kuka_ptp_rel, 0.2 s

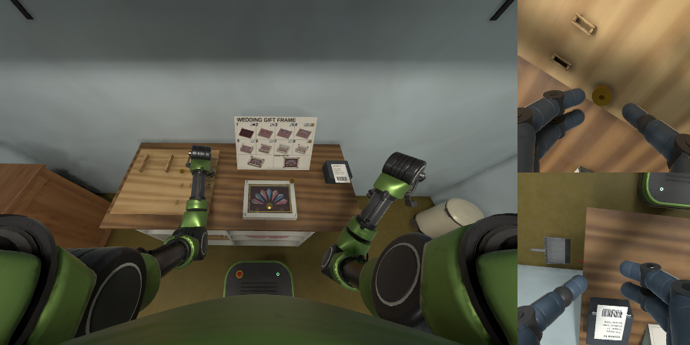R joints 32 6 131 -29 -105 -148, 391 -473 1030, -1 0 -100, -18 98 0, 31, tips 0 -25 145, 12 24 147, -12 24 146. L joints 2 14 89 -18 -67 -151, 623 270 864, 0 0 -100, 87 49 0, 35, tips 0 27 145, 12 -26 146, -12 -26 147. Torso joints 662. Base. Head 0 57. Camera 116 -3 1654, 53 0 -85, 0 -100 0

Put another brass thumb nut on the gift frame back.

R: GRIP(31.2)
L: PTP_REL {A1 -0.09, A2 0.17, A3 -0.37, A4 -0.08, A5 0.15, A6 0.16}
